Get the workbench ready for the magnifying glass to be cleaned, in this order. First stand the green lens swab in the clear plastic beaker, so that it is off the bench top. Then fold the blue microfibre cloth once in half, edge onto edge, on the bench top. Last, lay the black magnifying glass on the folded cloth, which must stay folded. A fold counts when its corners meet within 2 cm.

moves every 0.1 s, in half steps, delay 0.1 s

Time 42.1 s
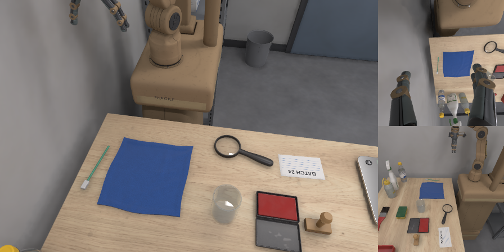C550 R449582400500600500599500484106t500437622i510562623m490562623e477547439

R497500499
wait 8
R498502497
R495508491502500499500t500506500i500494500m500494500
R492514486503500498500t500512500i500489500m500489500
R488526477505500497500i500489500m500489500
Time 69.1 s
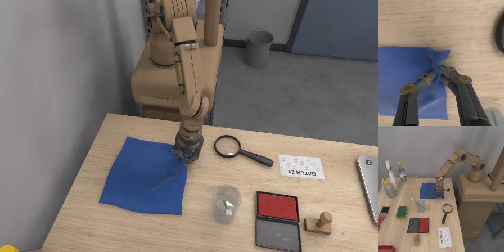C550 R501671362493600501598507484002t500485622i510502624m490501624e495576398

Rt500519492i500487493m500485492
hold
hold
hold
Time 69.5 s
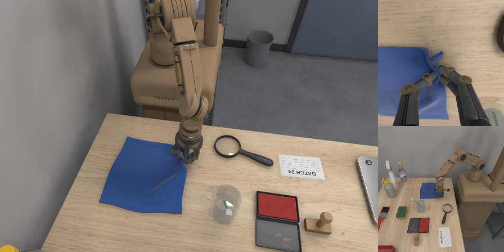C550 R500671362493600501598507484000t500487622i510501622m490500623e495576398

hold
R494494490500500496500
R487484480499502491500
R478476471500504488500
R467472466499506491500
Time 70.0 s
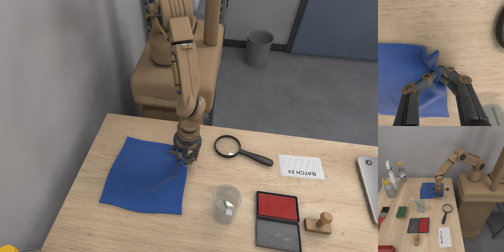C550 R500669360496600501598504483000t500487622i510501622m490500623e493576398

R459476464500504496500
R455484465
R452486471
R450488479
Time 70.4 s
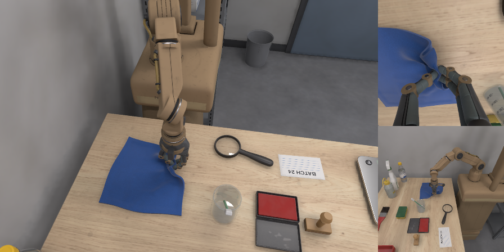C550 R491664353500600501598500481000t500487622i510501622m490500623e487578396

R445490494
R441492508
R444494516
R445498522500500500500
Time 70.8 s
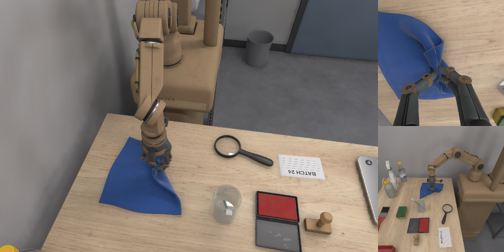C550 R480662351500600500598500480000t500487622i510501622m490500623e481577396

R450504529
R453508534
R455510537
R457514541
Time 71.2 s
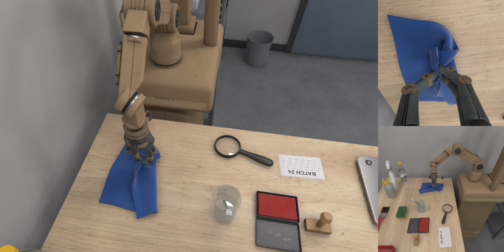C550 R469663357501600500598499481000t500487622i510501622m490500623e475573399

R461516543
R465516543
R473514536
R480510524
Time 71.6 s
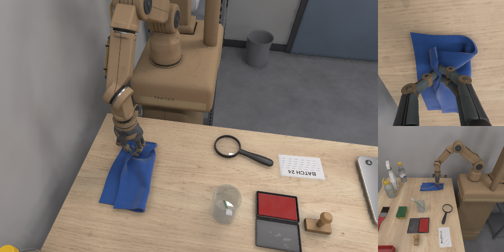C550 R460666367501600500598499480000t500487622i510501622m490500623e470571402

R490506514
hold
hold
hold
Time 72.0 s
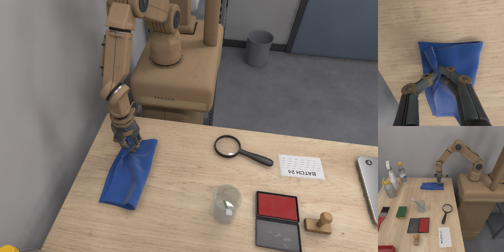C550 R458667370500600500598500481000t500487622i510501622m490500623e468570403

hold
Rt500516492i500489494m500486493
Rt500510495i500497497m500496496
Rt500496499i500514501m500513500
Rt500487500i500525501m500523500
Rt500484501i500526501m500526500
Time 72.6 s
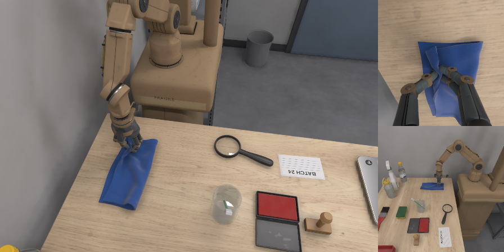C550 R458667370500600500598500481004t500486621i510506622m490505622e468570403

Ri500518500m500520500
Rt500494501i500508500m500510500
Ri500502500
R497498499
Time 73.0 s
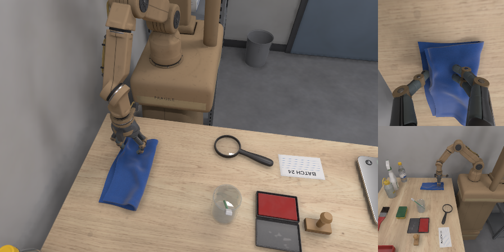C550 R458667370500600500598500480040t500472622i510527623m490527623e468570403

R497488499
R497476499
R498462501
R498452501
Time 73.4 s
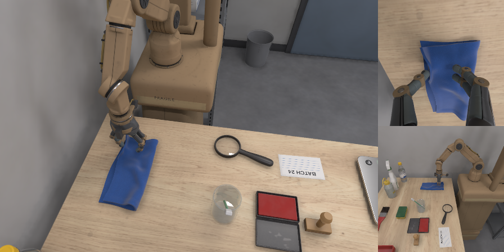C550 R458663370500600500598500480040t500472623i510527623m490527623e468568404

R498458501
R499470498
R499484498
hold
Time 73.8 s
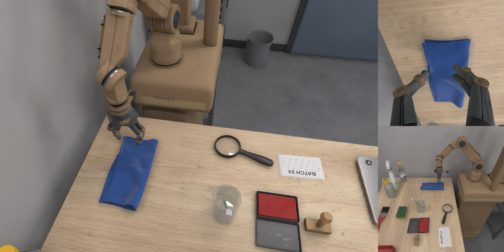C550 R458655370500600500598500480040t500472623i510527623m490527623e470564408

hold
R497500499
hold
R504500500500496500500
R518502496502492499500
R541502494505482497500
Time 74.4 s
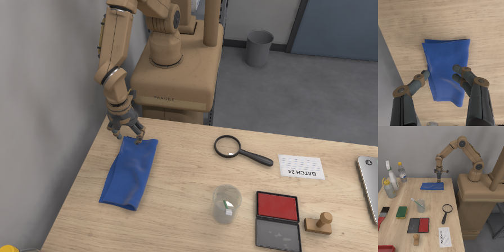C550 R458655370500600500598500482040t500472623i510527623m490527623e470563408

R566502490508472498500
R590502487508462498500
R607502486510456496500
R615502488510452496500
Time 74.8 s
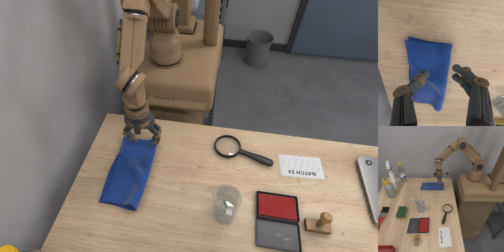C550 R473655368501600506600499502040t500472623i510527623m490527623e477565405

R616502490507450496500
R617502491504452495500
R617502491501452494500
R618502493499452494500
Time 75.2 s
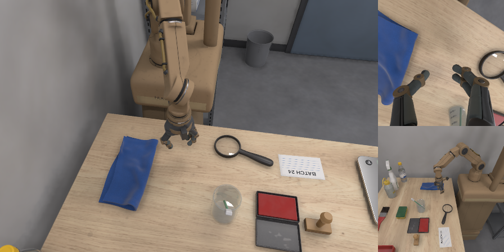C550 R499656366498599512593497538040t500472623i510527623m490527623e491569402

R617502496497452495500
R617502496494452494500
R617502499493452493500
R609506501492456491500
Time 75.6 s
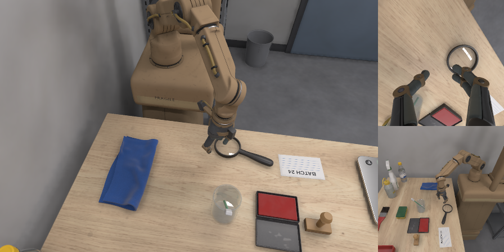C550 R525656364496600509572497569040t500472623i510527623m490527623e505576402

R594512501490460492500
R569522502491470494500
R544530503494482494500
R522530501497490495500
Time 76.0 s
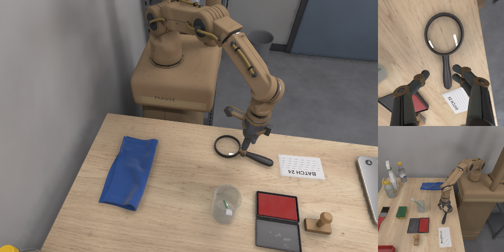C550 R546659365498600502549499587040t500472623i510527623m490527623e516586404

R506522499
R499512498499500498500
R497506499
hold
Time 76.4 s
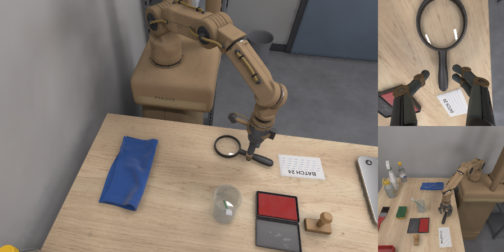C550 R549664365500600501546499589040t500472623i510527623m490527623e517590404

hold
R498506501
R498516504
R499524506500502500500
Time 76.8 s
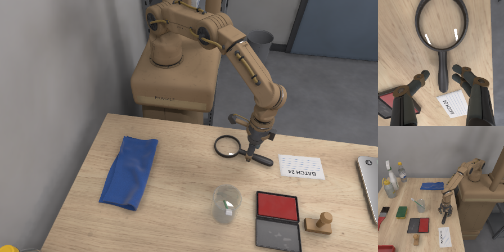C550 R549666365500600501546500589040t500472623i510527623m490527623e517590404

R499528506
R499522503
R498514501
hold
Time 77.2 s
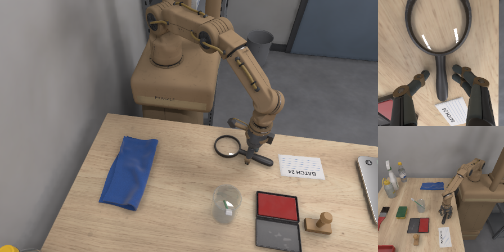C550 R550671366500600501546500589040t500472623i510527623m490527623e518593403

hold
Rt500501500
hold
Rt500503499i500497500m500497500
Rt500505500i500495500m500495500
Rt500505500
Rt500505500i500495500m500495500
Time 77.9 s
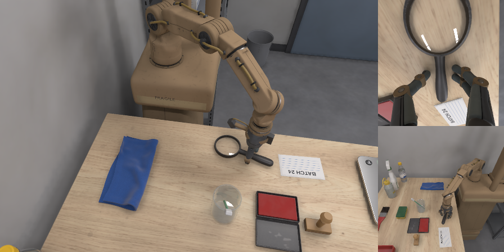C550 R550671366500600501546500589036t500475622i510525623m490525623e518593403

Rt500505500i500495500m500495500
Rt500505500i500495500m500495500
Rt500505500i500495500
Rt500505500i500495500m500495500
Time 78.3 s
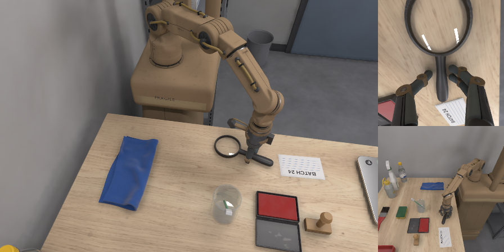C550 R549671366500600500546500589027t500478622i510519623m490520623e518593403

Rt500506500i500495500m500496500
Ri500495500m500496500
Rt500506500i500495500m500495500
Rt500506499i500495500m500495500
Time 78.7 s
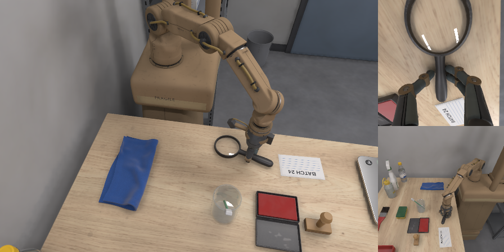C550 R549671366499600500546500589019t500481623i510514623m490515623e518593403

Rt500506499i500495500m500495500
Rt500508497i500496498m500496498
Rt500521490i500486493m500486493
Rt500532481i500477488m500477488
Rt500534478i500474486m500474486
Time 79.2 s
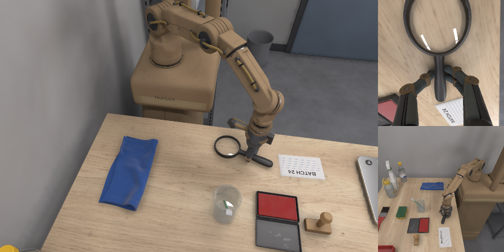C550 R549671366499600500546500589014t500483622i510511623m490513623e518593403

Ri500475486
Rt500532479
Rt500532480
hold
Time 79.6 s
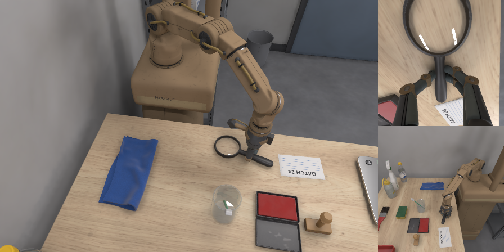C550 R549671366500600501546500589012t500485621i510511622m490512622e518593403

hold
R497498499
R497492499
R496480500
R492468498500502500500
R478460495503510501500
R460456489504516502500
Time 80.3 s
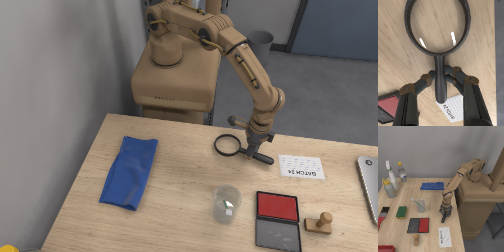C550 R549667365500600501547500588012t500485621i510511622m490513622e517590404

R435462482506526501500
R413472476507536503500
R398480471508540505500
R389488472508544505500
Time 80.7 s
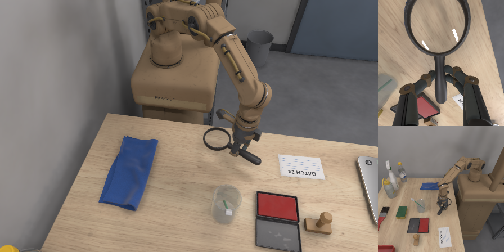C550 R536659362499600504563497577012t500485621i510511623m490513622e510582402

R385494474505546504500
R387496476503546505500
R388496478501546506500
R386498479500546504500
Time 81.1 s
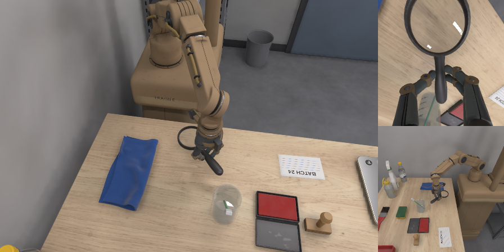C550 R512657356500600509586496551012t500485621i510511623m490513622e497579398

R384500480498544504500
R384500480498544504500
R383498483495546503500
R387500485493546504500
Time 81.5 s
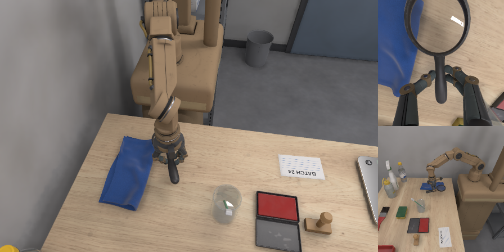C550 R487657351501600508598497519012t500485621i510511623m490513622e484578396

R399508489493540504500
R415516491495532503500t500531481i500474485m500474486
R440522495495522503500
R463526497497514502500
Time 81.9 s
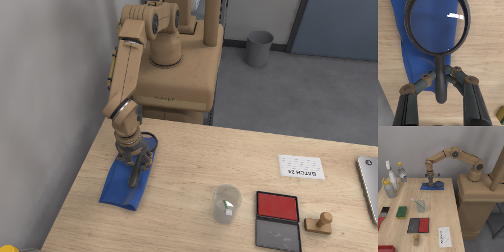C550 R465659349502600503599499489012t500485621i510511622m490513622e473581395

R481522500498508501500
R493516500
R497508499
hold
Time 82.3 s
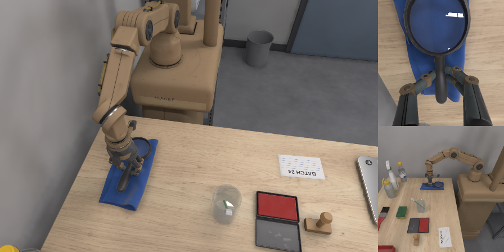C550 R460664349501600501598499482012t500485621i510511622m490512622e470584395

hold
hold
R500506500
R498514501
R498520501
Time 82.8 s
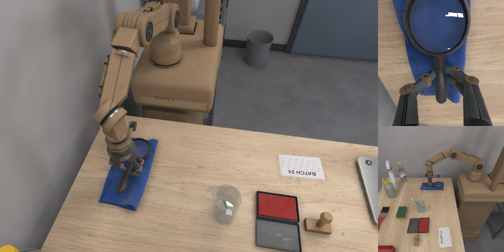C550 R460665348501600501598499482012t500485621i510511622m490512622e470584394

R498522501
R498516501t500532479i500475486
R497510499
hold
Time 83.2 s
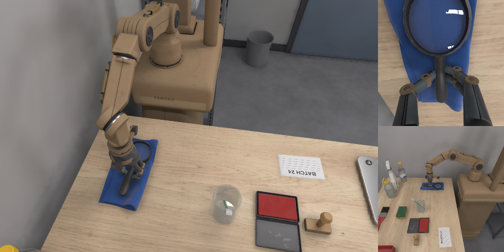C550 R460669349501600501598499482012t500485621i510511622m490513622e470587394

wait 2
Rt500529483i500478489m500478489
Rt500514494i500493496m500492496
Rt500494500i500510500m500509500
Rt500486501i500516501m500515501
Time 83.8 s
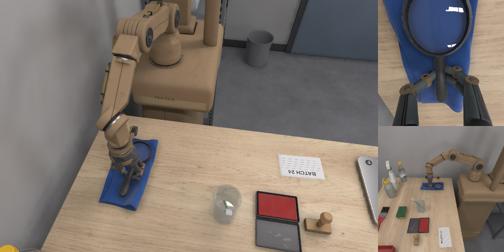C550 R460669348501600501598499482012t500485621i510511623m490513623e470587394

Rt500484501i500518501m500516501
Rt500485501m500514501
Rt500489500i500509500m500511500
Ri500506500
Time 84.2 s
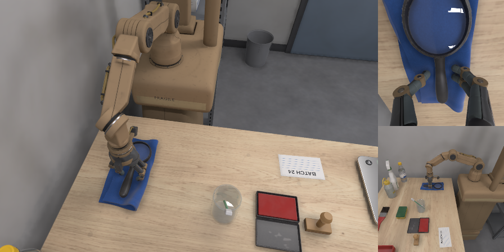C550 R460669348501600501598499482041t500472622i510527623m490527623e470587394

Rt500498500i500502500m500503500
Rt500509499i500494499m500493499
Rt500521496i500485497m500483497
Rt500530490i500477494m500475494
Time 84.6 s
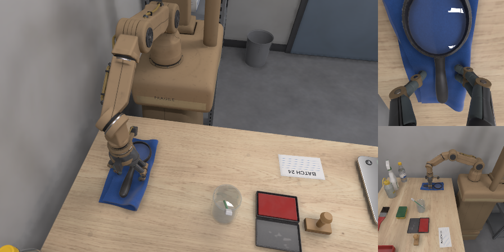C550 R460669348501600501598499482048t500468622i510529623m490531623e470587394

Rt500525491i500480494m500479494
R498498501t500512497i500488498m500488498
R498490501t500503501i500496501m500494500
R498478501t500496503i500501502m500499501
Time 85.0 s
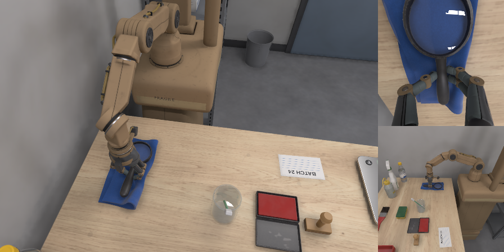C550 R460669348501600501598499482014t500487618i510514620m490516620e470587394

R498464501t500493503i500504502m500502502
R498450501t500495502i500503501m500501501
R499440503
R500432507t500494501i500507501m500506501
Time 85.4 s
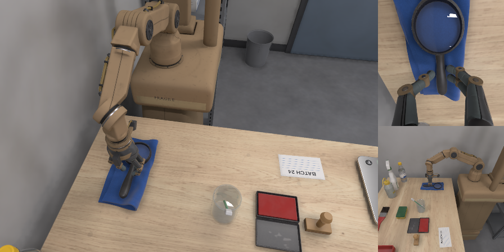C550 R460662349501600501598499482021t500481621i510517622m490517623e470582395

R500422512t500491501i500511501m500510501
R501414516m500510500
R502412518
R502414518
